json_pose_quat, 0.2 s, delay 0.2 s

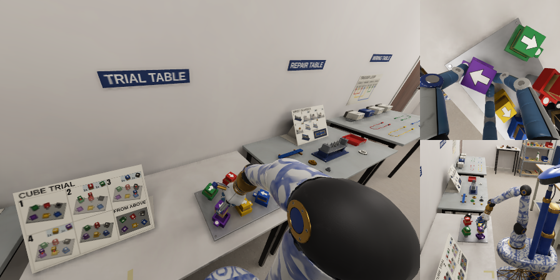R 410 -28 107, 29 25 -92, 63 -78 -1, 36, tips 0 -51 147, 12 6 146, -11 6 146. Base. Camera 28 131 678, 84 -20 -50, -23 -97 0
{"arm": {"position": [0.410, -0.028, 0.107], "rotation": [0.072, -0.924, -0.327, -0.182], "gripper": 0.036, "thumb": [0.000, -0.051, 0.147], "index": [0.012, 0.006, 0.146], "middle": [-0.011, 0.006, 0.146]}, "base": [0.000, 0.000, 0.000]}

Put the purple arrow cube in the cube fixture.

{"arm": {"position": [0.409, -0.029, 0.092], "rotation": [0.076, -0.923, -0.330, -0.184], "gripper": 0.021, "thumb": [0.000, -0.046, 0.146], "index": [0.011, 0.003, 0.145], "middle": [-0.010, 0.003, 0.145]}}
